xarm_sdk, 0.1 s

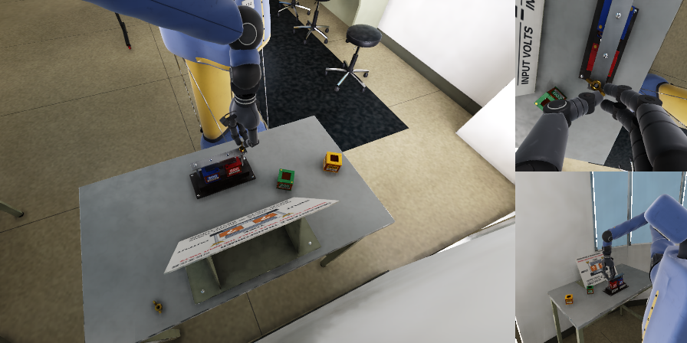R 440 -551 153, -3 -1 -100, -93 38 2, 0, tips 0 -8 175, 15 13 178, -15 10 177. Base. Camera 727 -991 783, -25 48 -84, 86 50 3
arm.set_servo_cartesian([440.2, -550.7, 153.2, 178.9, -1.1, -112.2])
arm.set_gripper_position(0)
arm.move_thumb(0.0, -7.5, 175.1)
arm.move_index(15.2, 13.2, 177.9)
arm.move_middle(-15.2, 9.8, 176.7)
base.move(0.0, 0.0, 0.0)

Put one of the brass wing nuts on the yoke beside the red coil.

arm.set_servo_cartesian([440.1, -551.7, 153.3, 178.9, -1.1, -112.3])
arm.set_gripper_position(202)
arm.move_thumb(0.0, -34.6, 175.7)
arm.move_index(15.2, 31.0, 177.8)
arm.move_middle(-15.2, 27.1, 177.7)
base.move(0.1, 0.0, 0.0)
